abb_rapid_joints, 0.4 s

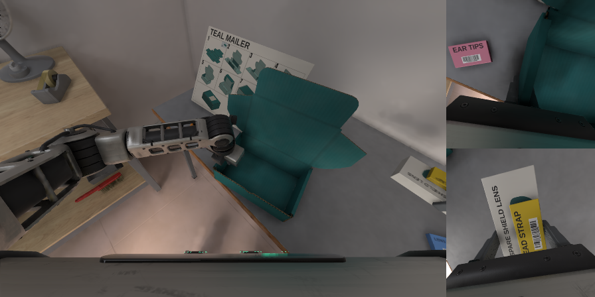R joints 14 119 -64 103 -45 37 106, 241 -550 127, 16 13 -98, 65 -76 0, 83. L joints 54 16 -84 97 46 -81 46, 397 -15 23, 18 -11 -98, -56 -83 -1, 9. Torso joints 459. Base. Head 0 56. Camera 110 0 519, 56 0 -83, 0 -100 0
T_ROB_R: MoveAbsJ [14.1,119.1,-64.2,102.8,-44.7,37.1,106.0], vmax, fine, tool0;
T_ROB_R: g_MoveTo 82.6;
T_ROB_L: MoveAbsJ [53.8,16.4,-84.0,96.7,46.0,-80.7,45.6], vmax, fine, tool0;
T_ROB_L: g_MoveTo 9.0;
Set_torso [458.5];
Set_base [0.0,0.0,0.0];
Set_head [-0.1,56.1];

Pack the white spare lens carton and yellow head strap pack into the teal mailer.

T_ROB_R: MoveAbsJ [14.1,118.8,-64.3,102.5,-44.7,37.0,105.8], vmax, fine, tool0;
T_ROB_R: g_MoveTo 78.2;
T_ROB_L: MoveAbsJ [54.1,20.8,-83.4,98.0,46.7,-79.8,47.3], vmax, fine, tool0;
T_ROB_L: g_MoveTo 6.9;
Set_torso [460.0];
Set_base [-10.5,0.4,-4.1];
